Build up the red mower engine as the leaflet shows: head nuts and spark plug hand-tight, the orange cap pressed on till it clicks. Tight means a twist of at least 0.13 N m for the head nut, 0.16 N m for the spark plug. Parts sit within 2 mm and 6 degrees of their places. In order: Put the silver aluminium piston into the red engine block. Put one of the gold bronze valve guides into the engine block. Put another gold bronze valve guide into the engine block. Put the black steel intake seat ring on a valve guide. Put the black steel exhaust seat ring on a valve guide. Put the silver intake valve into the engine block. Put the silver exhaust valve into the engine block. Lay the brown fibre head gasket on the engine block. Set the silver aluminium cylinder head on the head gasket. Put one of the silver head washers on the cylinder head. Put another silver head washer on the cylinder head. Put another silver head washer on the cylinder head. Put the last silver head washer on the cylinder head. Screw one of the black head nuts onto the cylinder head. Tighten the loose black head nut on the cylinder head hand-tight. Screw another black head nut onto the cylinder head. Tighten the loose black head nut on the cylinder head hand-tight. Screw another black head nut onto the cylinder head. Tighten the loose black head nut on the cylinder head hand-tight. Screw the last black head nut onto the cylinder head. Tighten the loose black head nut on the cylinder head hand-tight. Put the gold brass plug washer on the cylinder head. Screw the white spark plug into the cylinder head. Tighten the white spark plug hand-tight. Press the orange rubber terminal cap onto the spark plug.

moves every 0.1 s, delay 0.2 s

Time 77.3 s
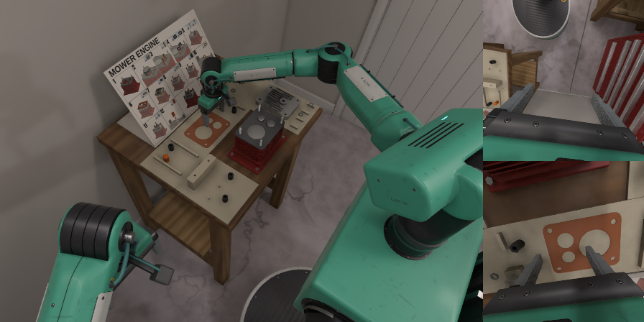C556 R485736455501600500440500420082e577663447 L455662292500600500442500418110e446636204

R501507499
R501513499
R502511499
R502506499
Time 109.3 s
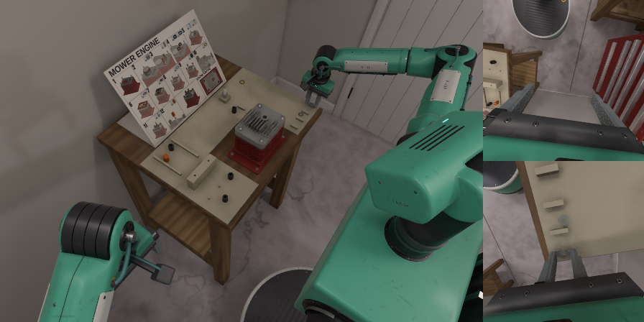C556 R579739476500600500419500559026e659655437 L455662292500600500442500418110e446637205

hold
hold
hold
hold
hold
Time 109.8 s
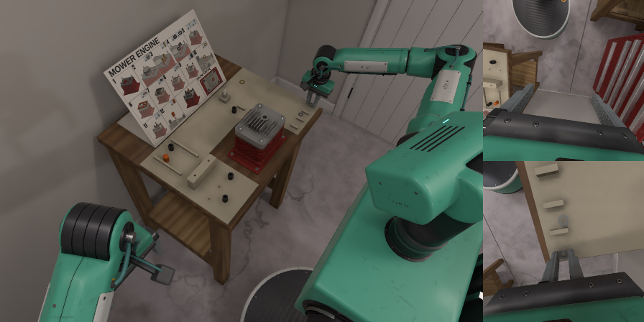C556 R579739476500600500419500559017e658655438 L455662292500600500442500418110e446637205

R501495499
R499488497
R492479489
R485474479
R476471469
R469470463
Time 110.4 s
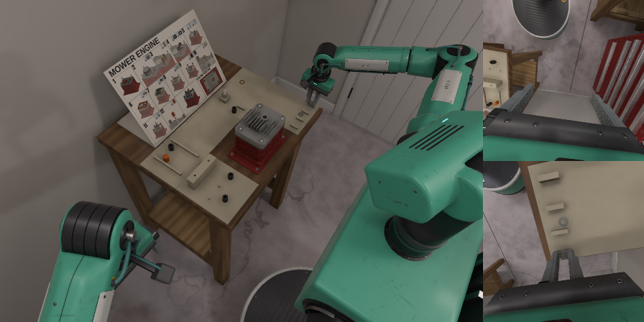C556 R577734474500600500419500559017e659655437 L455662292500600499442500418110e446637205

R467469460
R467470459e479497512 Le500500500
R467470459
R468469460
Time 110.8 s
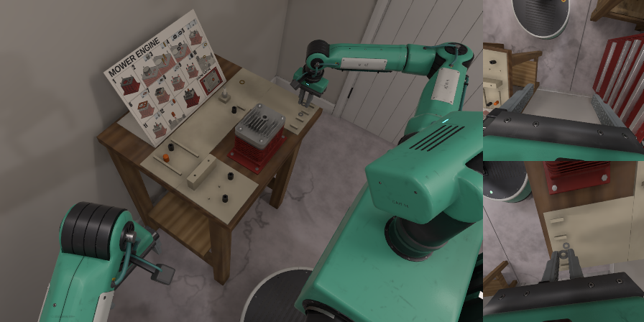C556 R565721459500600500419500559017e655655440 L455662292500600499442500418110e446637205

R469471460
R470473463
R477484471
R484494479
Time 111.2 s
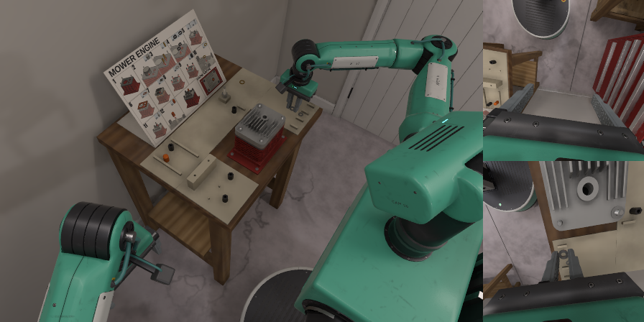C556 R552710444500600500419500559017e643653445 L455662292500600499442500418110e446637205

R493499489
hold
hold
hold
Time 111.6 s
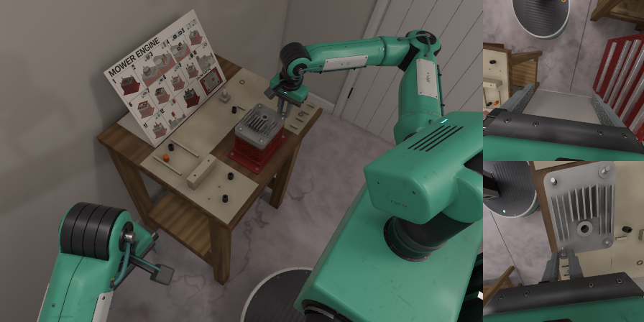C556 R542704433500600500419500559017e634652448 L455662292500600499442500418110e446637205

R500501500
R500503500
R501504499
R501504499
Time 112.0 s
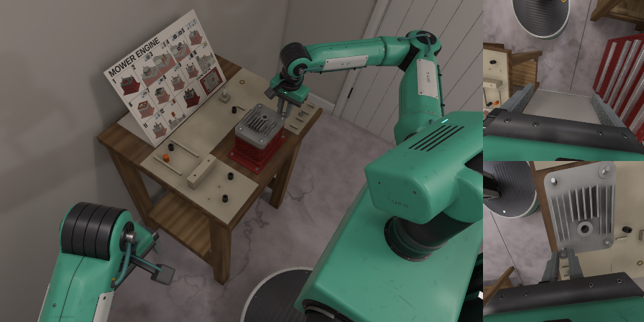C556 R542704433500600500419500559017e634652448 L455662292500600500442500418110e446637205

R501504499
R501504499
R501503500
hold
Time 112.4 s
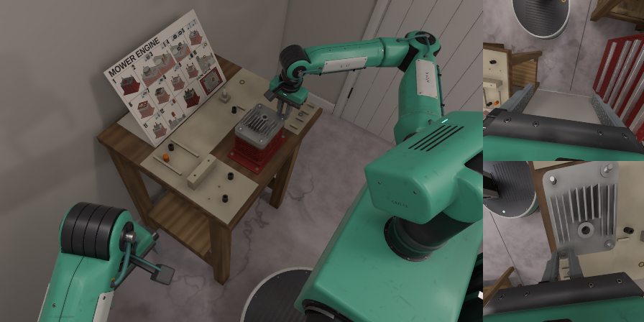C556 R542706433500600500419500559017e634653448 L455662292500600500442500418110e446637205

R500499499
hold
hold
hold
R501502499
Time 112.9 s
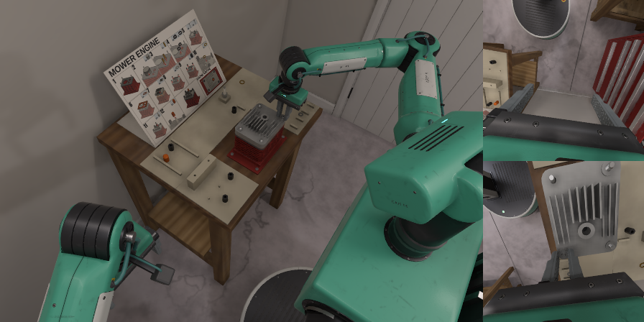C556 R542707433500600500419500559017e634653448 L455662292500600500442500418110e446637205

R501504499
R501503499
R501501500500500500515
R501500500500500500507
hold
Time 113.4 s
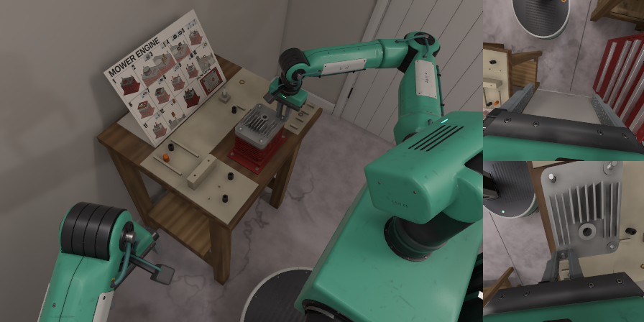C556 R542709433500600500419500559017e634654448 L455662292500600500442500418110e446637205

hold
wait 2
R501493499
R502488501500500500506
R509493511500501500500
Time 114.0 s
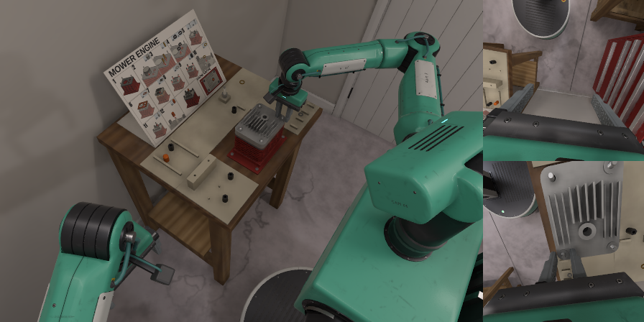C556 R542709433500600500419500559024e634654448 L455662292500600500442500418110e446637205

R518503522501502500500
R526518531501502500500
R529530536500502500500
R529536537500503500500
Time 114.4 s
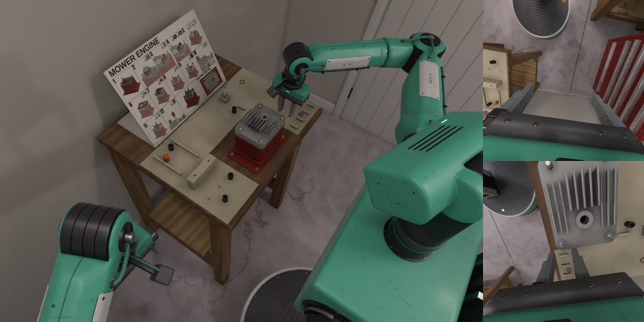C556 R545707436500600500420500559030e639653447 L455662292500600500442500418110e446637205

R529537536500503500500
R529536536500503500500
R527534533501503500500
R520529524
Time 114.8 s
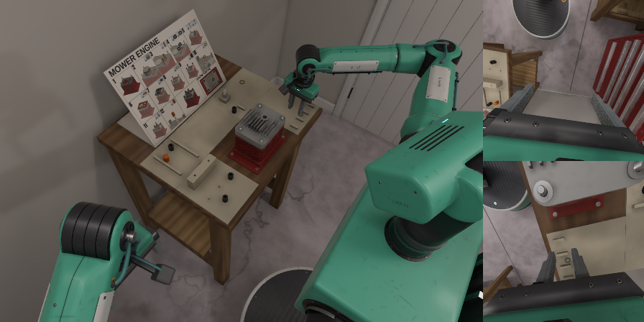C556 R559722454500600500422501563030e650655442 L455662292500600500442500418110e446637205

R511521513
R505511506500501500500
hold
hold
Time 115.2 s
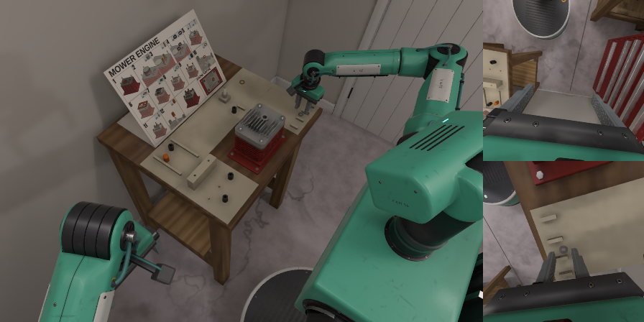C556 R567736466501600500424500565030e654656440 L455662292500600500442500418110e446637205

hold
hold
hold
R499506496
R498512494
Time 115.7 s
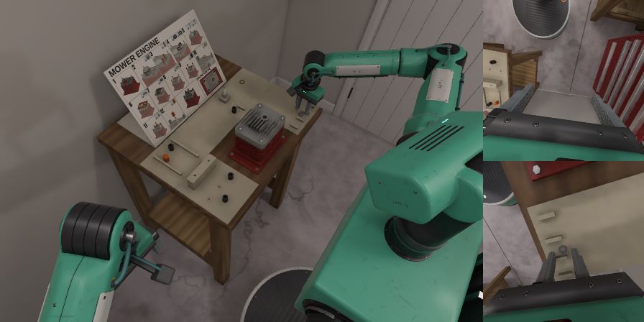C556 R568736466500600500424501565030e654656440 L455662292500600499442500418110e446637205

R499511496
R500506498
R500503499
R500501499
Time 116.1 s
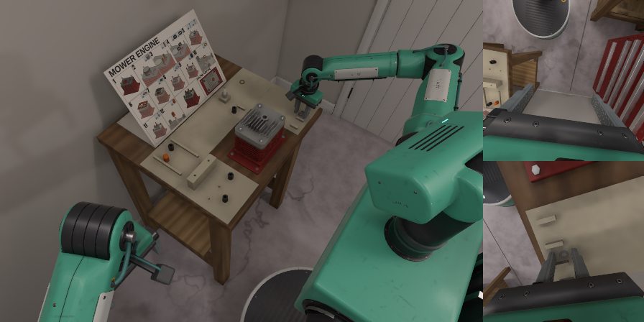C556 R567740465501600500424501565030e653657441 L455662292500600499442500418110e446637205

hold
hold
R500501499500500500470
hold
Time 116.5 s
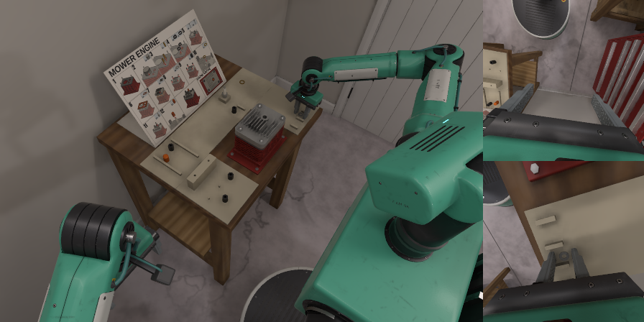C556 R567741465500600500424500566030e652657441 L455662292500600500442500418110e446637205

hold
hold
hold
hold
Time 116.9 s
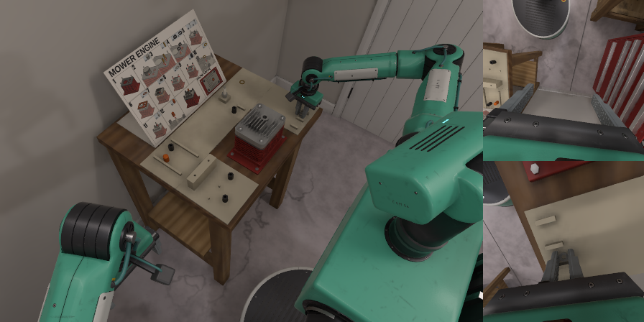C556 R567741465500600500424500566017e652657441 L455662292500600500442500418110e446637205

R500495499
R499487498
R495477493
R491469485
R483464476e494494504
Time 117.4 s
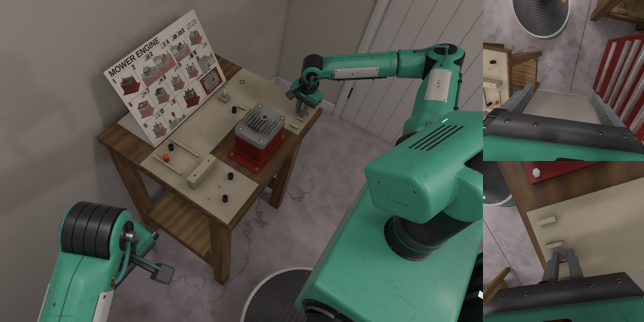C556 R566738464500600500425500566017e653657441 L455662292500600499442500418110e446637205

R477462470e487494507 Le500499500
R475462466
R474461466
R474461466
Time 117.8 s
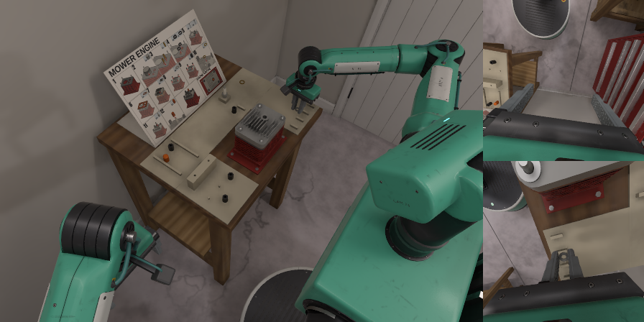C556 R558722453500600500424500566017e651655442 L455662292500600499442500418110e446636205

R474463465
R472470462e466492512 Le499501501
R469478459e460493513
R467486457e453494512
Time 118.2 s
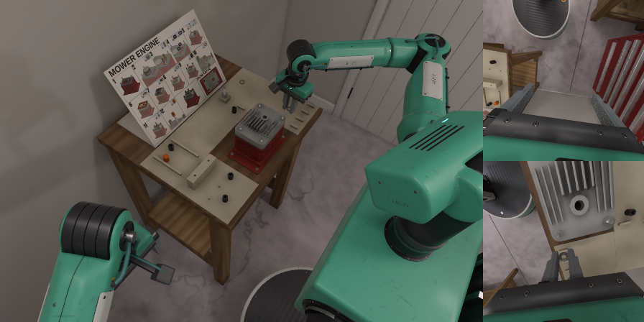C556 R546705438500600500425500566017e641653446 L455662292500600499442500418110e446636205

R466493456e452495511
R467496456e449497508
R470500458e450499505
R479506471e464501502
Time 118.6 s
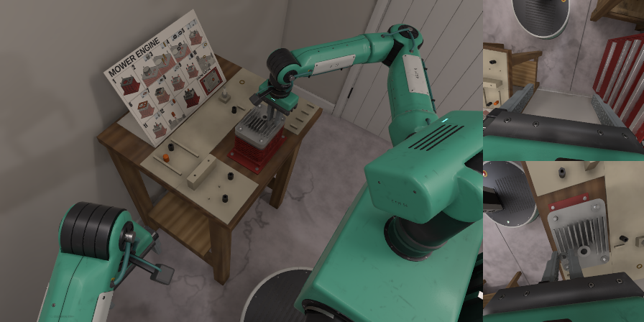C556 R531700419501600500425500566017e621650451 L455662292500600499442500418110e446636205

R488511484
R496509494
hold
hold
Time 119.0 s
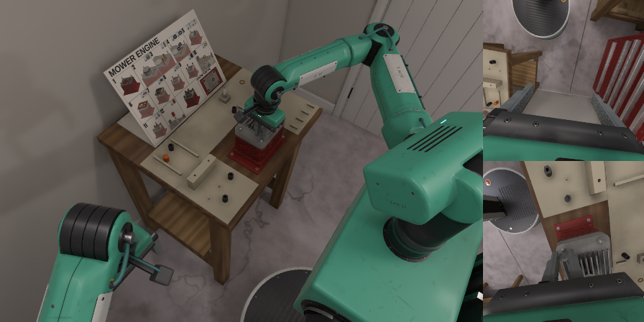C556 R523704408501600500424501566017e605650452 L455662292500600500442500418110e446637205

R501499499
hold
R501501499
R501503499
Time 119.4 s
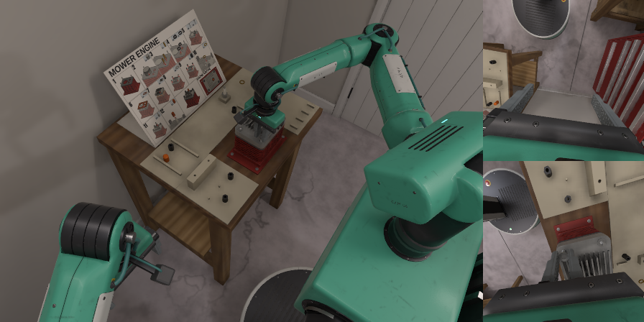C556 R523704408500600500425500566017e605651452 L455662292500600500442500418110e446637205

R501504500
R501504500
R501504499
R501504499
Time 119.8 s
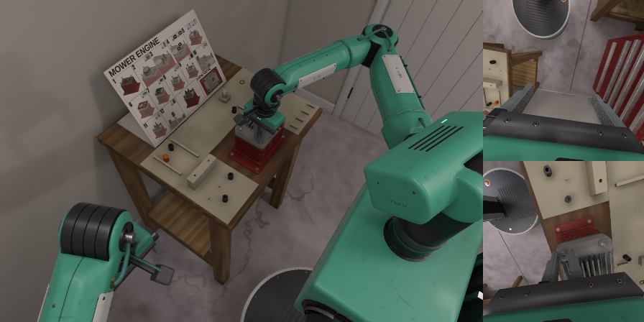C556 R523705408500600500424500566017e604651452 L455662292500600500442500418110e446637205

R501503500
R501501500
hold
hold
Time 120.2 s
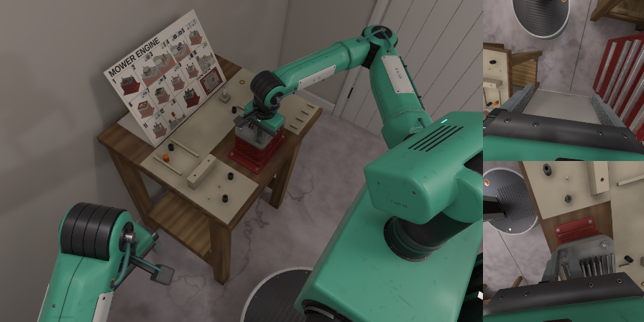C556 R523707408500600500424500566017e605652452 L455662292500600500442500418110e446637205

R501501499
R501504499
hold
R501501500500500500515
R501500500500500500507
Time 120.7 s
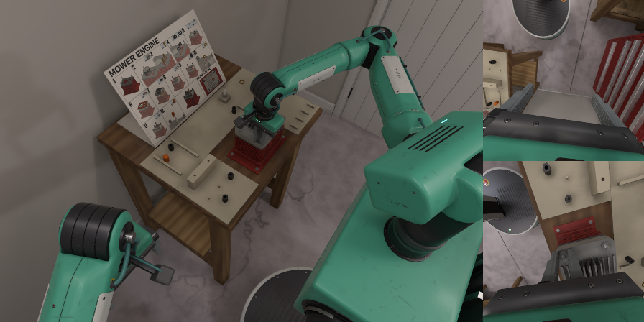C556 R523708408500600500424500566017e605652452 L455662292500600500442500418110e446637205

hold
hold
hold
hold
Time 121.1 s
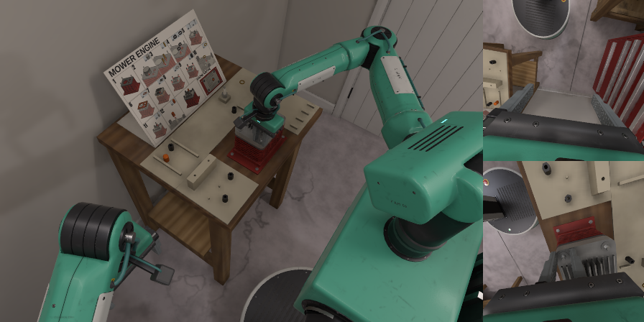C556 R523709408500600500424500566024e605653452 L455662292500600500442500418110e446637205

hold
R501493499
R499488498500499500507
R487490491500495501500
R475498484500491501500
R468518480500490500500
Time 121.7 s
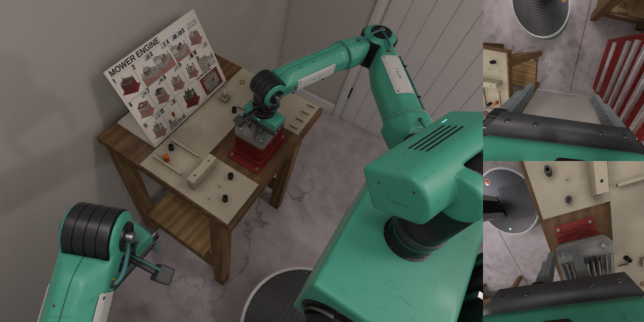C556 R522706407500600500424500564031e604652452 L455662292500600500442500418110e446637205

R467538480500490500500e457516494
R470547481500490500500e459518492
R473545482500490501500
R481538486500493501500
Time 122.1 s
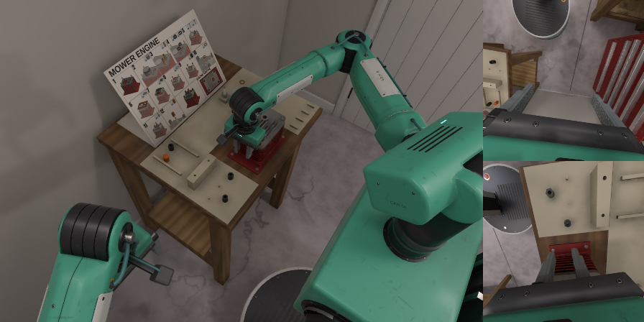C556 R508717399501600500415501552031e588655451 L455662292500600500442500418110e446637205

R490528492500496501500
R496515497
hold
R502500500500500500500
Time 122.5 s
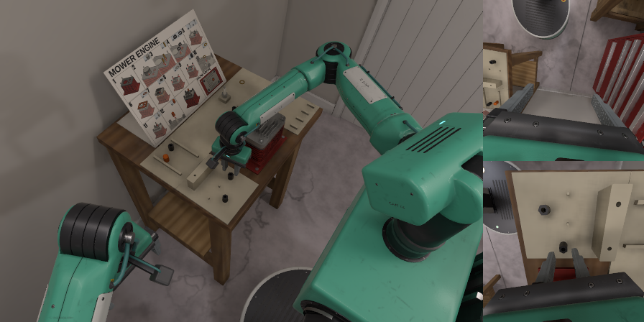C556 R500732394500600500410500544031e576663447 L455662292500600500442500418110e446637205

R502499500
R501500500
R501504500
R502509499
R502512500
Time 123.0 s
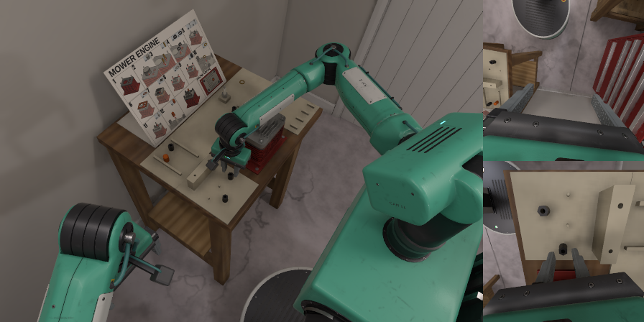C556 R500732394500600500410500543031e575664447 L455662292500600500442500418110e446637205

R501512500
R501508500
R501504500
R501502500
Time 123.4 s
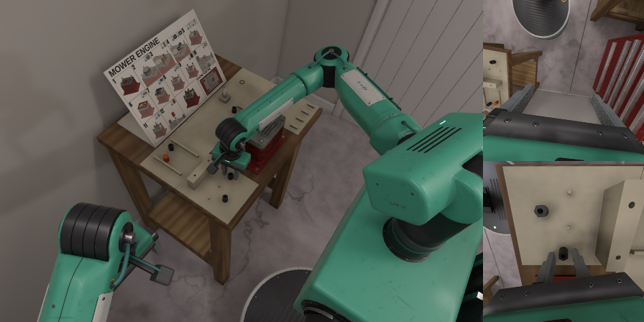C556 R500738394500600500410500543031e575666447 L455662292500600500442500418110e446637205

hold
hold
R501499500500500500469
hold
